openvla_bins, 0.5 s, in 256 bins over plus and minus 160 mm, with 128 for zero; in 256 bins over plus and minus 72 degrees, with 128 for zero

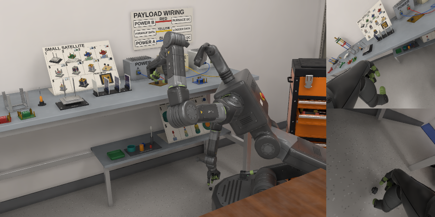R 335 526 2322, -11 98 15, 51 -7 86, 28, tips 15 17 124, 15 76 125, 6 43 74, -10 40 66, -22 39 60. L -15 -112 1460, 5 94 33, 75 18 -63, 18, tips 17 -24 107, 17 -70 108, 6 -43 74, -10 -40 66, -22 -39 60. Base. Camera 1341, -4 -94 -33

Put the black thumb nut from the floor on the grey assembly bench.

131 140 133 128 129 128 52 128 135 127 128 123 127 128 128 128 128 128 127 127 128 128 128 128 128 128 128 128 48 128 128 128 128 128 128 128 128 128 128 128 128 128 128 128 128 128 128
